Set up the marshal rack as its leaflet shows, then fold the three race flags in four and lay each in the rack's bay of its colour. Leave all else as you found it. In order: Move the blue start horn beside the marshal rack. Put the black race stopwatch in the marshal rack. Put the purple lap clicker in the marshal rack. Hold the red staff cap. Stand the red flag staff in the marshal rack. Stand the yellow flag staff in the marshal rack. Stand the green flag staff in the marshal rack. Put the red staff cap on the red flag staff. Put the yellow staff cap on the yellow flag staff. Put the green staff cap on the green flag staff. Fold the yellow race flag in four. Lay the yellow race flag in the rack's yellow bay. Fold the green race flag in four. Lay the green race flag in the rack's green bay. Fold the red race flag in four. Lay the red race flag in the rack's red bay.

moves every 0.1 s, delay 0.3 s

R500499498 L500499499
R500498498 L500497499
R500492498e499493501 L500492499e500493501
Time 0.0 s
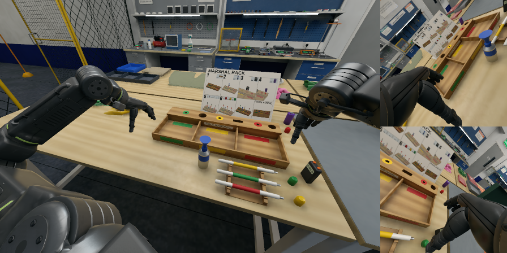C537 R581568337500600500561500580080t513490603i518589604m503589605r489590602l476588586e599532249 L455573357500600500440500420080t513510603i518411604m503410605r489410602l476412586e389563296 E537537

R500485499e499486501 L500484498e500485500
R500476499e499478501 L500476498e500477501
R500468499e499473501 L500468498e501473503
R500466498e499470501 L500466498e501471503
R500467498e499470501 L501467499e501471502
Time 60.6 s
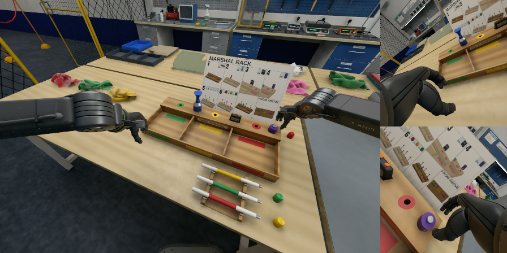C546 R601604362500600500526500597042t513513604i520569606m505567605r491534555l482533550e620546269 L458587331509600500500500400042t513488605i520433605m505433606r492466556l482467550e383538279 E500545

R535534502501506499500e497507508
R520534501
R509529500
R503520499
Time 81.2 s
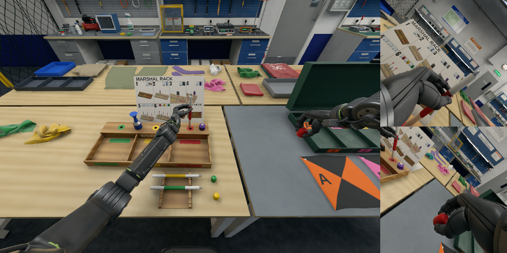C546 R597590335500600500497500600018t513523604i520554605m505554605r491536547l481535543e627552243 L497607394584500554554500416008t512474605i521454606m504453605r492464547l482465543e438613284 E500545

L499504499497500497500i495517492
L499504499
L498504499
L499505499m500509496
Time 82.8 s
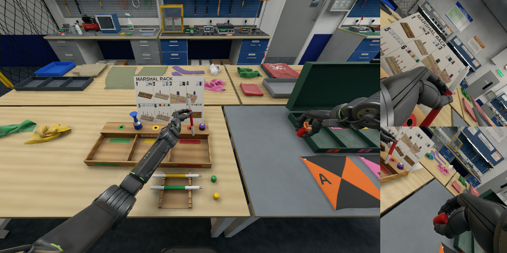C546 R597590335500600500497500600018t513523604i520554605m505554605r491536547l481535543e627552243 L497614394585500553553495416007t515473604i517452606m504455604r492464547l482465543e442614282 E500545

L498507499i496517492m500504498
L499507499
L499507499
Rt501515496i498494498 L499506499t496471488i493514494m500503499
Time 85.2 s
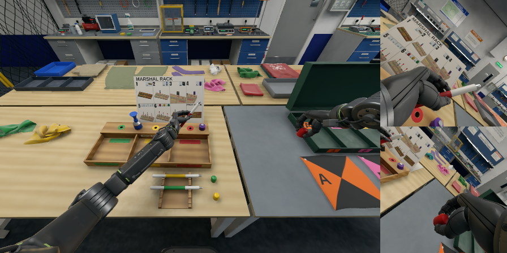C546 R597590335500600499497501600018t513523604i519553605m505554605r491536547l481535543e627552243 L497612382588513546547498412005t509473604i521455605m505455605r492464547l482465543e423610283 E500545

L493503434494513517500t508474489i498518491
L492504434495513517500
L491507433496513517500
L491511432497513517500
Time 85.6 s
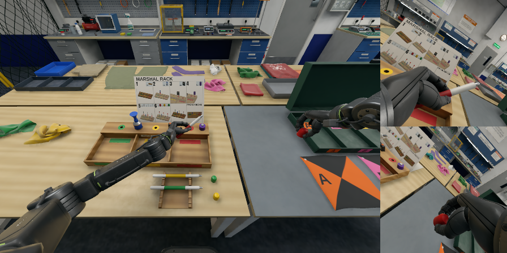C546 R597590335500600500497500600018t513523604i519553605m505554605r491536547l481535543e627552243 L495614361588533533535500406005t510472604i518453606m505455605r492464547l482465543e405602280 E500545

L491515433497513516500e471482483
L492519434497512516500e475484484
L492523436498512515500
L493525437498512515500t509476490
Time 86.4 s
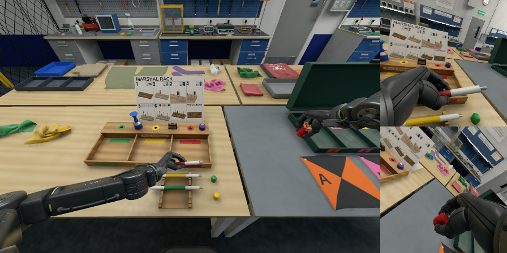C546 R598590335500600500497500600018t513523604i519553605m505554605r491536547l481535543e627552243 L491626320576564509511502401004t510472604i521455605m505455605r492464547l482465543e388593269 E500545

L500525472499507510500
L500525478
L499524481t510482494i496513494m500503499
L499523484t510483494
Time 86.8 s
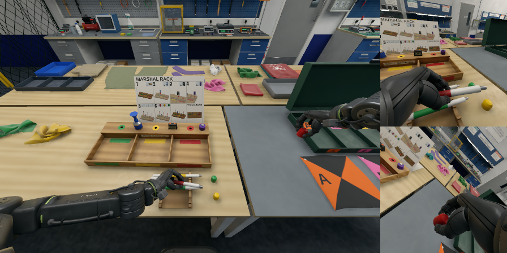C546 R598590335500600500497500600018t513523604i519553605m505554605r491536547l481535543e627552243 L490635307566575500499500400004t510472604i521455605m505455605r492464547l482465543e387593268 E500545

L499521487
L500518491m500503498
L500514495t508481493i493514493
Lt508482493
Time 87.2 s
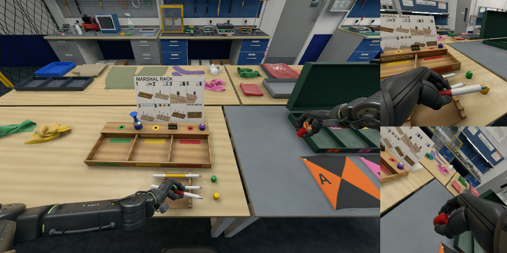C545 R598590335500600500497500600018t513523604i519553605m505554605r491536547l481535543e627552243 L490643302564576498498500400004t512472604i523455605m505455605r492464547l482465543e388596265 E500545

hold
hold
hold
hold
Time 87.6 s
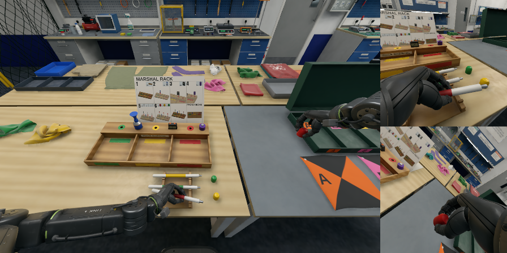C546 R598590336500600500497500600018t513523604i519553605m505554605r491536547l481535543e627552243 L490646301564576498498500400004t513472604i524456605m505455605r492464547l482465543e389598263 E500545

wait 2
L499499499500501502500
L500498499501501505500
L500496499502500508500
L500495499503500510500
L500494498503500511500
L500494499503500512500
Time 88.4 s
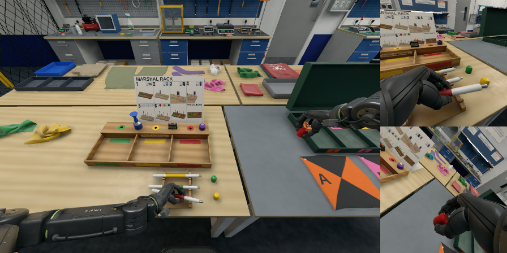C545 R598590336500600500497500600018t513523604i519553605m505554605r491536547l481535543e627552243 L490646301562578498497500400004t513472604i524456605m505455605r492464547l482465543e389598264 E500545

L500495498503498510500
L500495498503496508500e510506509
Ri500495499 L500497498502492505500
L500498498501490503500
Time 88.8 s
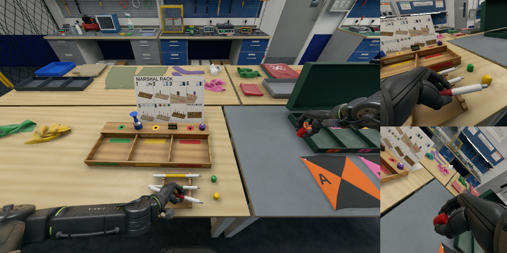C546 R597590335500600500497500600018t513523604i519553605m505554605r491536547l481535543e627552243 L490645301552585501497503400004t513472604i524456605m505455605r492464547l482465543e392599267 E500545

L500499498500490501500
L500499498500492500500
hold
hold
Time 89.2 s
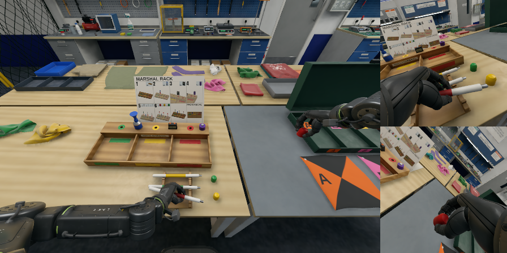C546 R597590335500600500497500600018t513524604i520554605m505554605r491536547l481535543e627552243 L490644301547588507505505400004t513472604i524456605m505455604r492464547l482465543e395602268 E500545

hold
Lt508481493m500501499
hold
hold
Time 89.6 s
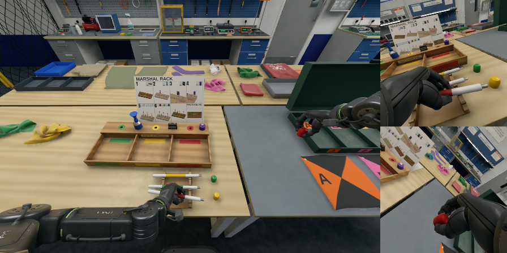C546 R597590335500600500497500600018t513524604i520554605m505554605r491536547l481535543e627552243 L490644301547588509511505401004t513472604i524456605m505455604r492464547l482465543e396603268 E500545

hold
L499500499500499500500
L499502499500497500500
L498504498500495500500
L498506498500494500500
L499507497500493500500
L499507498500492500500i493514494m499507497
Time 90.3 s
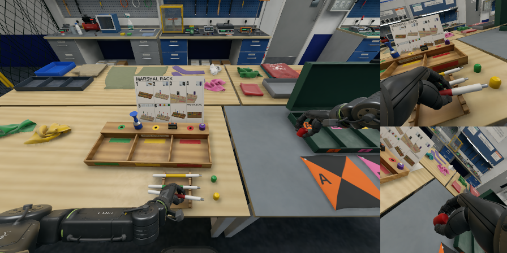C546 R597590335500600500497500600018t513524604i520554605m505554605r491536547l481535543e627552243 L490644301546588510513505401004t514472604i524455605m505455604r492464547l482465543e396604267 E500545

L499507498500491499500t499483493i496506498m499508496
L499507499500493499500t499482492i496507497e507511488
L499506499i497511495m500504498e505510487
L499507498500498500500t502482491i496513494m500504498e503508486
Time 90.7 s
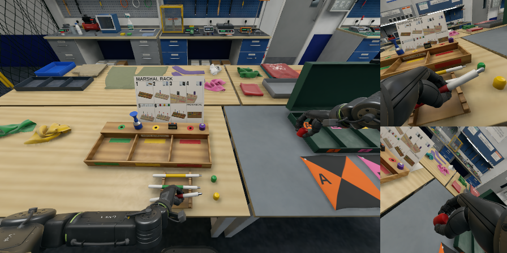C545 R597590335500600500497500600018t513524604i520554605m505554605r491536547l481535543e627552243 L490647300545588514521504402000t516465603i520458604m504461602r492464546l482465543e399607265 E500545

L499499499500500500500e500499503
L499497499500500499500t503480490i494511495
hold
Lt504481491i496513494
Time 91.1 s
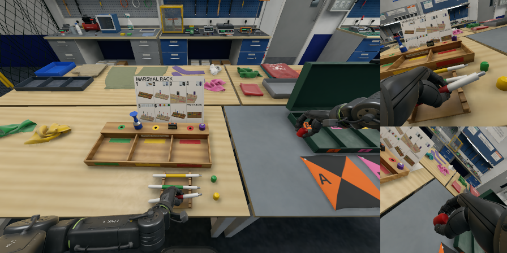C545 R597590336500600500497500600018t513524604i520554605m505554605r491536547l481535543e627552243 L489648301544588515524505403000t513464602i520459604m504464600r491464547l482465543e400609263 E500545

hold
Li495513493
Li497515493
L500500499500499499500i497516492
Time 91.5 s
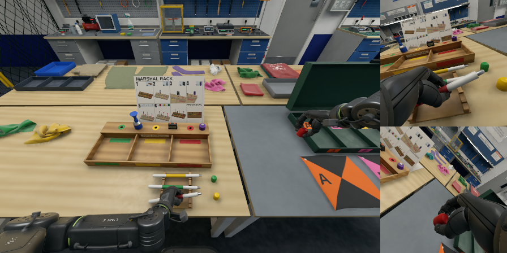C546 R597590335500600499497501600018t513524604i520554605m505554605r491536547l481535543e627552243 L489647300545588515524504403000t513463602i518458605m504464600r492464547l482465543e399608264 E500545

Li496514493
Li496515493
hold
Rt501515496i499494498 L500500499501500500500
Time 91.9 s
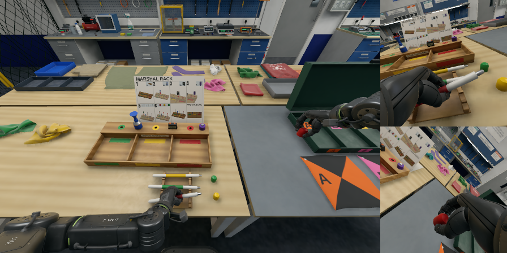C546 R598590336500600500497500600018t513524604i520554605m505554605r491536547l481535543e627552243 L489647300545588515525504403000t513464602i520459605m504464600r492464547l482465543e400608264 E500545

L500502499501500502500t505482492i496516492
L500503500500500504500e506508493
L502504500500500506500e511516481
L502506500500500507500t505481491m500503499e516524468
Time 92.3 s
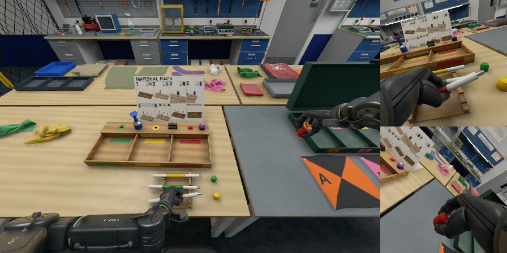C546 R598590336500600500497500600018t513523604i520553605m505554605r491536547l481535543e627552243 L490648300544588516525505403000t513464602i519458605m504464600r492464547l482465543e400609264 E500545

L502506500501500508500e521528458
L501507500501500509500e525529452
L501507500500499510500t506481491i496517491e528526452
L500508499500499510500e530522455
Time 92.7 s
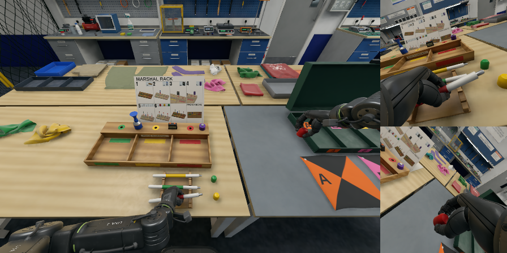C546 R597590335500600499497501600018t513523604i520553605m505554605r491536547l481535543e627552243 L490649301538591516524507403000t513464603i519458605m503464601r492464546l482465543e404615257 E500545

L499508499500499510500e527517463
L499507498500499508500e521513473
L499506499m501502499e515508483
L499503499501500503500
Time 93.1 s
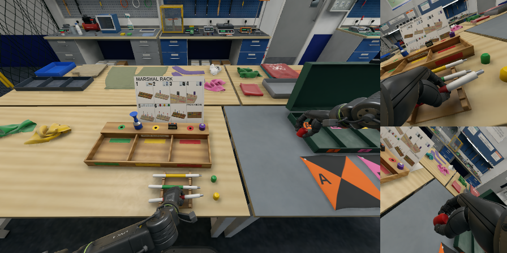C545 R597590336500600500497500600018t513523604i520553605m505554605r491536547l481535543e627552243 L490652301528595515523509403000t513464603i519459605m503464601r492464546l482465543e413623243 E500545

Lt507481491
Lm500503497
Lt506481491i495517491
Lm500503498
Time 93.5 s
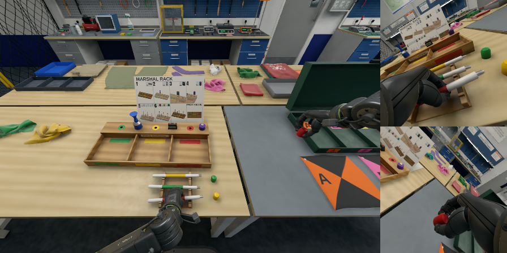C545 R597590336500600500497500600018t513523604i520553605m505554605r491536547l481535543e627552243 L490653301522596516523510403000t514464603i519459605m505464601r492464546l482465543e416624239 E500545

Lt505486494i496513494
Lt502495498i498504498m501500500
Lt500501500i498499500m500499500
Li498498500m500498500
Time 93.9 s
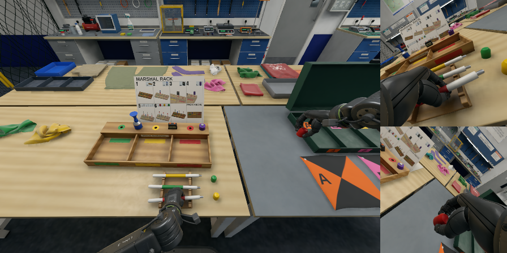C545 R597590336500600500497500600018t513523604i520553605m505554605r491536547l481535543e627552243 L490653301522596516523511403000t514464603i522459605m504465600r492464546l482465543e416624239 E500545

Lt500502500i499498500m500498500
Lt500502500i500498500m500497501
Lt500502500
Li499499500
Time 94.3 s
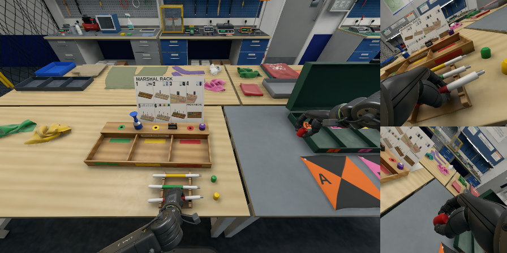C545 R597590336500600500497500600018t513523604i520553605m505554605r491536547l481535543e627552243 L490653301522596516523511403000t514466603i520456605m504464600r492464547l482465543e416624238 E500545

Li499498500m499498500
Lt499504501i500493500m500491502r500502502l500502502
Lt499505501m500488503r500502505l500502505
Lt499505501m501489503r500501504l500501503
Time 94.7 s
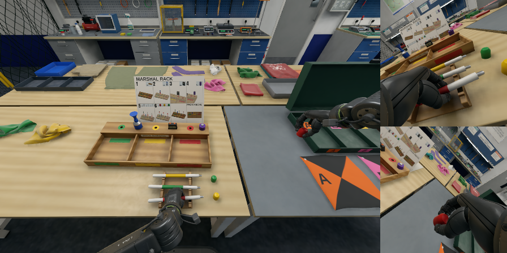C545 R597590336500600500497500600018t513523604i520553605m505554605r491536547l481535543e627552243 L490653301523596516523511403000t514468603i519454605m504461601r492464547l482465543e416624238 E500545

Lm501494502r500500506l500500502
Lm501497501r500500504l501500501
Lt499504500i500497500m501496501r500500504
Li500496500m501496501l500500501
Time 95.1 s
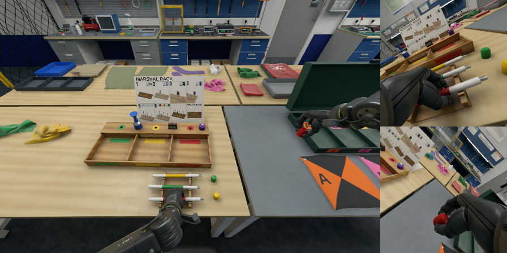C545 R597590336500600500497500600018t513523604i520553605m505554605r491536547l481535543e627552243 L490653301523596516523511403011t513473604i519448605m504449604r492466551l482467546e416624238 E500545

Ll500500501
Ll500500501
Lt500503500i500497500m500497500l500500501
Lt500505501i500496500m500496500l500500501
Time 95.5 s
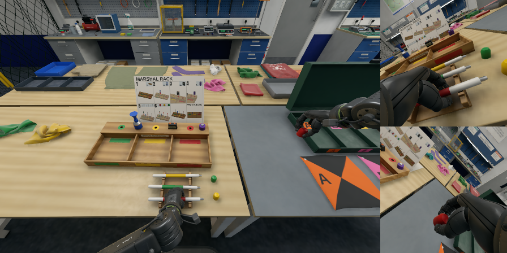C545 R597590336500600500497500600018t513523604i520553605m505554605r491536547l481535543e627552243 L490653301523596516523511403019t512476604i519444605m505445605r492466555l482467548e416624238 E500545

Lm500496500l500500501
Ll500500501
hold
Ll501500501
hold
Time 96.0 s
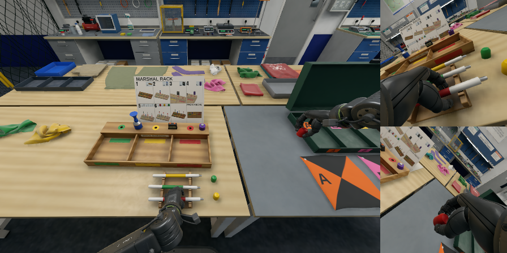C545 R597590336500600500497500600018t513523604i520553605m505554605r491536547l481535543e627552243 L490653301523596516523511403028t512481605i519441605m505441605r492466555l482467549e416624238 E500545

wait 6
L499496499e504502495
L499492499e508503489
L499487499e512504483
L499483499e517505479
L500481500499502502500e528507472
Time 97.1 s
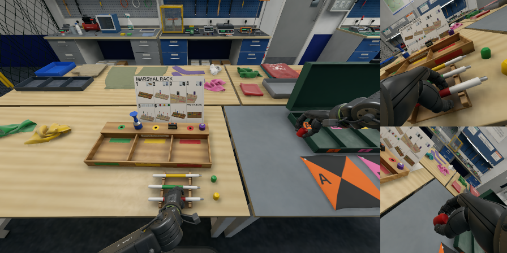C545 R597590336500600499497501600018t513523604i520553605m505554605r491536547l481535543e627552243 L490652301523596516523511403028t512481605i519440605m505440605r492466555l482467550e417625237 E500545

L500481500497505505500e541509465
L501482500495508509500e560508457
L501483499494510512500e576503453
L500485498493511514500e587496455
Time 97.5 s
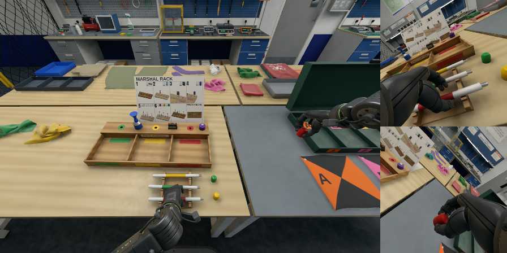C545 R597590336500600500497500600018t513523604i520553605m505554605r491536547l481535543e627552243 L490647301521597514521510403028t512481605i519440605m505440605r492466556l482467550e424627229 E500545

L499487497492512514500e587489462
L499491497494509511500e566488475
Le540491487
L499498499499502504500
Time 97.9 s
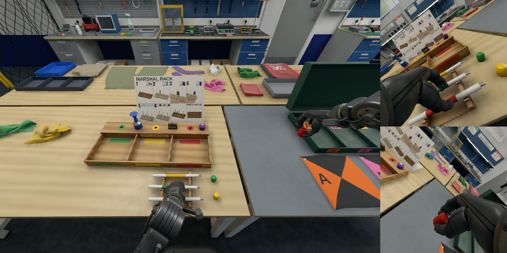C545 R597590336500600500497500600018t513523604i520553605m505554605r491536547l481535543e627552244 L490642301510599505508504400028t512481605i519440605m505440605r492466556l482467550e449627215 E500545

hold
hold
hold
hold
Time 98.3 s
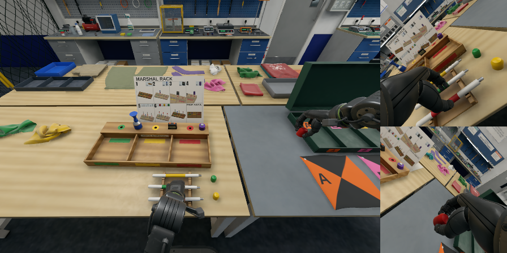C545 R597589336500600500497500600018t513523604i520553605m505554605r491536547l481535543e627552244 L490641300503600501503501400028t512481605i519440605m505440605r492466556l482467550e459625212 E500545

Li500498501
Lt500506501i500491502m500495501r500500503l500500501
Lt500517501i499484502m499485502r499499521l501502512
Lt500525499i498476499m498480502r498478542l499492532
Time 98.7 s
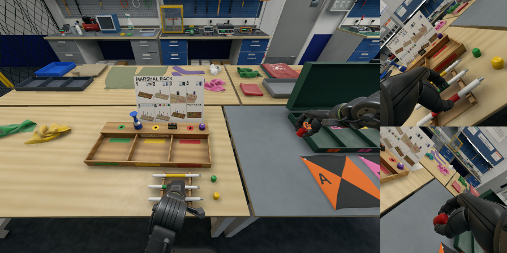C545 R597590336500600500497500600018t513523604i520553605m505554605r491536547l481535543e627552244 L490641300503600501503501400029t512482605i520439606m505440605r492466556l482467550e459625212 E500545

Lt501523497i498479496m498477499r497451542l494466539
Lm499483498r499449526l492445523
Lr500468507l495453505
Lr500487499l499478497
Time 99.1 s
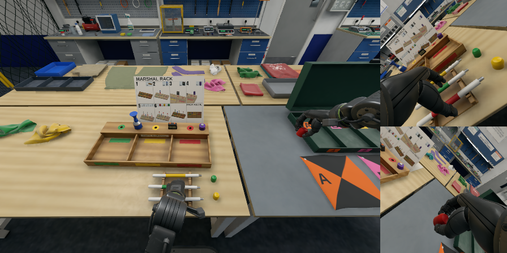C545 R597590336500600500497500600018t513523604i520553605m505554605r491536547l481535543e627552244 L490641300503600501503501400077t512506604i518415606m504417607r489436602l480450589e459625212 E500545

Lr500492498l501494497
Ll500497498
Lt500491502i500501500m500503500r500502499l500502501
Lt500486502i500507500m500509500r500510500l500505503
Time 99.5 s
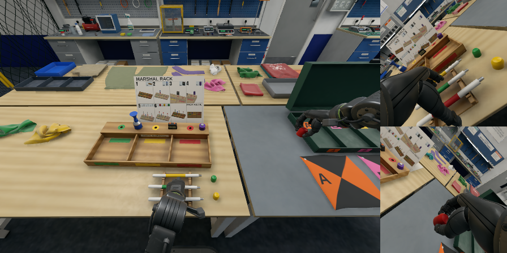C545 R597590336500600500497500600018t513523604i520553605m505554605r491536547l481535543e627552244 L490641300503600501503501400080t513510603i517414605m504411606r489414603l476416588e459625212 E500545

Lt500484501i500509500m500511500r500512500l500511504
Lt500488500m500511500r500512500l500511503
Lt500490500i501508499m500511500r500512500l500510501
Lt499488500i500510500m500512500r500512500l500511500
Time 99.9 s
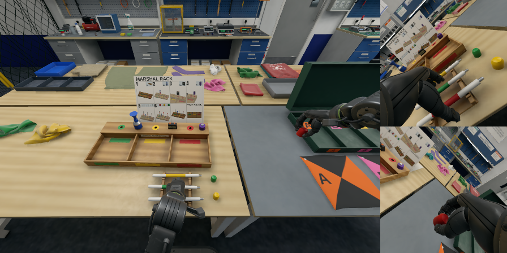C545 R597590336500600500497500600018t513523604i520553605m505554605r491536547l481535543e627552244 L490641300503600501503501400062t513496605i517423606m504420605r490421602l477424591e459625212 E500545

Lt500492500i500511500m500512500r500512500l500505500
Lt500495500i500512500m500512500r500505500l500505500
Lt500497500i500505500m500506500r500505500l500503500
Lt500499500i500502500r500503500
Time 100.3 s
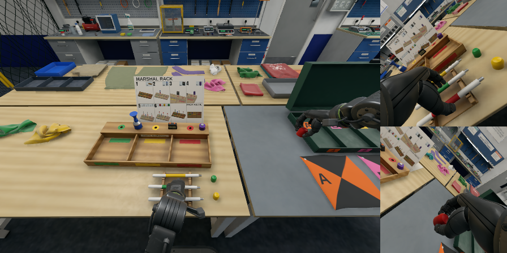C545 R597590336500600500497500600018t513523604i520553605m505554605r491536547l481535543e627552244 L490641300503600501503501400040t513485605i517432606m504432606r490434602l477435592e459625212 E500545

Lt500492498i500504499m500502499
Lt500498500i500502500m500502500
Lt500494499i500505499m500503499
Lt501488497i500507499m500504499
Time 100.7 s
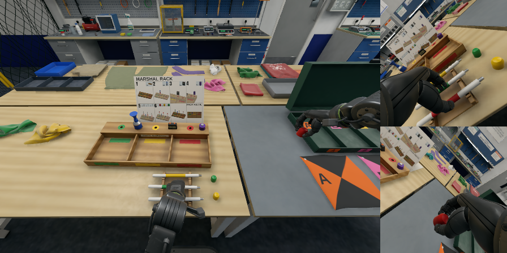C545 R597590336500600500497500600018t513523604i520553605m505554605r491536547l481535543e627552244 L490641300503600501503501400030t513482604i517439605m504439605r490439602l477438592e459625212 E500545

Lt500502500i500499500m499500500
Li500497501m500499501
Lm500498501
hold
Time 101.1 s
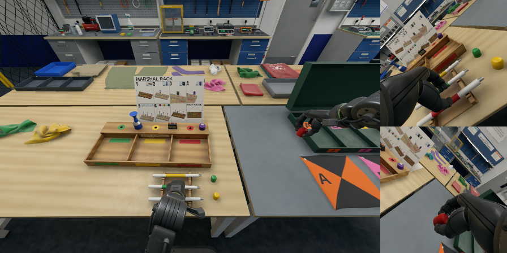C545 R597590336500600500497500600018t513523604i520553605m505554605r491536547l481535543e627552244 L490641300503600501503501400016t513473603i517445605m504442604r490440602l477438592e459625212 E500545

Lt500501501i500501500m500501500l500501500
L499501499t500499501m500501500r500501500
L498504500500501500500t500499500l500501500e494501502
L498509500r500501500e487503505
L498513500499502501500e480505509
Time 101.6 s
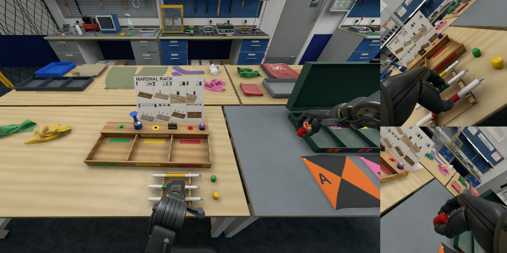C545 R597590336500600500497500600018t513523604i520553605m505554605r491536547l481535543e627552244 L490641300503600501503501400027t513481605i518441606m504441605r490440602l477438592e459625212 E500545

L498517500499502502500e479505509
L498518500499502502500e484504507
L498517500
L498514500499501501500
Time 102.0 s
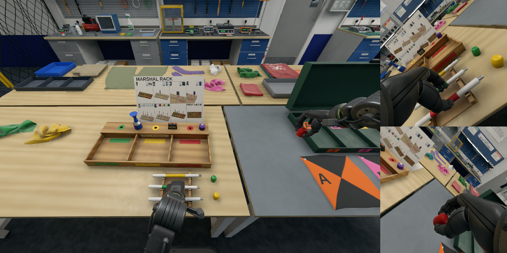C545 R597590336500600500497500600018t513523604i520553605m505554605r491536547l481535543e627552244 L490644300503600501502501400026t513480604i517442606m504442605r490441602l477439592e454626214 E500545

L499509499500501501500
hold
L499502499
hold
